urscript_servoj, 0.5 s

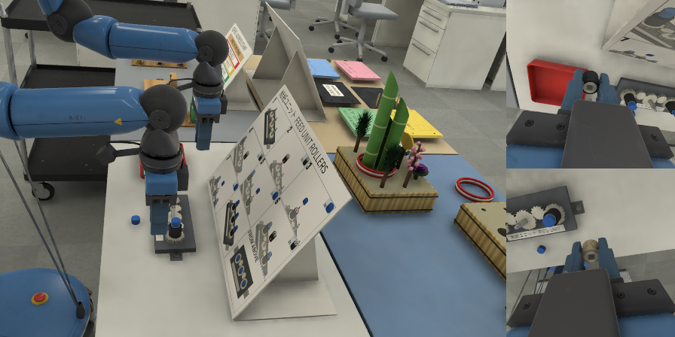R joints -6 11 87 0 -99 -10, 505 -168 105, 0 0 -100, 28 -96 0, 24. L joints -9 17 80 0 -97 27, 534 142 106, 0 1 -100, 31 -95 -1, 24. Torso joints 800. Base. Camera 645 -816 651, 1 85 -53, 99 7 14
servoj([-0.1109, 0.2005, 1.5235, 0.0041, -1.7243, -0.1704]) # right
rq_move(191) # right
servoj([-0.1622, 0.2943, 1.3965, -0.0054, -1.6933, 0.4721]) # left
rq_move(191) # left
set_torso([0.800])
set_base([0.000, 0.000, 0.0000])

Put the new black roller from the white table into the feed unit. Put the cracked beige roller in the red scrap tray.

servoj([0.0575, 0.1784, 1.5450, -0.0031, -1.7230, -0.3396]) # right
rq_move(255) # right
servoj([-0.4110, 0.3461, 1.3139, 0.0018, -1.6628, 0.7075]) # left
rq_move(255) # left
